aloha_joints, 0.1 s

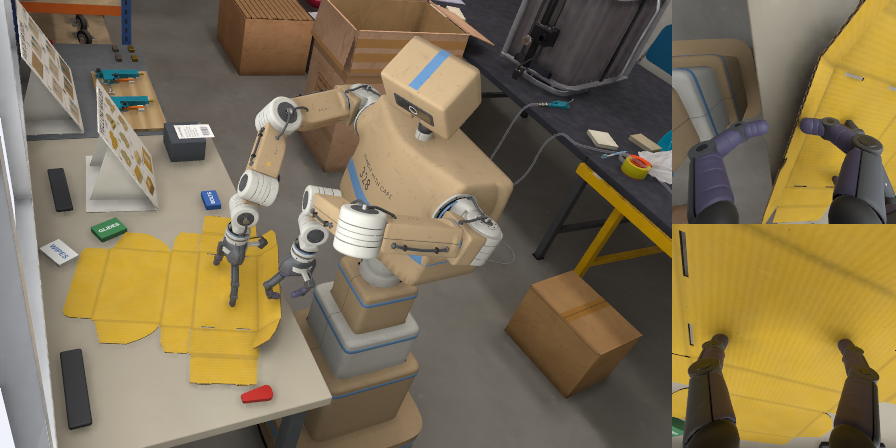R joints 98 -12 -124 62 -59 15 79, 456 -45 816, 11 0 -99, 1 100 0, 126, tips 0 -75 146, 0 73 147. L joints 104 1 -112 108 -68 -3 15, 340 74 848, 14 0 -99, 99 -1 14, 32, tips 0 25 130, 0 -24 130. Torso joints 468. Base. Camera 862 961 1942, -44 -64 -62, -89 41 21
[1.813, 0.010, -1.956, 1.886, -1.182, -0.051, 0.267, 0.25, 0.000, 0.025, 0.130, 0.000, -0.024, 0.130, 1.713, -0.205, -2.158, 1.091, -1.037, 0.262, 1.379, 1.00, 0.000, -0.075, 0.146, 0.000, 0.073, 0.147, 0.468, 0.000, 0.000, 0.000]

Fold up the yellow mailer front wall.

[1.814, 0.010, -1.955, 1.884, -1.182, -0.048, 0.265, 0.25, 0.000, 0.025, 0.130, 0.000, -0.025, 0.131, 1.688, -0.208, -2.166, 1.086, -1.023, 0.257, 1.378, 0.92, 0.000, -0.070, 0.148, 0.000, 0.074, 0.147, 0.467, 0.000, 0.000, 0.000]
